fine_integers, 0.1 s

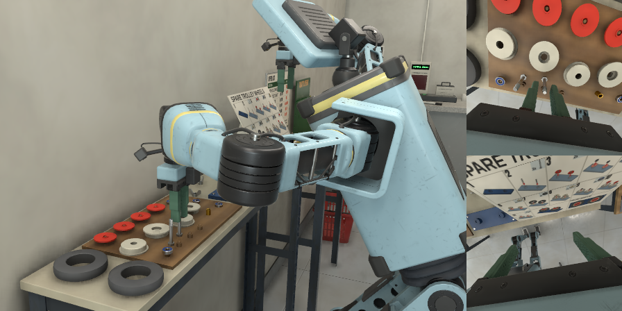R 366 -300 285, 0 0 -100, 0 -100 0, 110. L 411 368 53, 0 0 -100, 3 -100 0, 24. Base. Camera -41 1190 421, 36 -90 -24, -93 -38 2
36553,-30037,28488,31415,-1,-2,11000,41089,36827,5295,31371,402,-56,2380,0,0,0

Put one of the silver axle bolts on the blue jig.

36540,-30043,28494,31416,-1,1,11000,41021,36785,4783,31364,400,-37,2380,-15,16,0
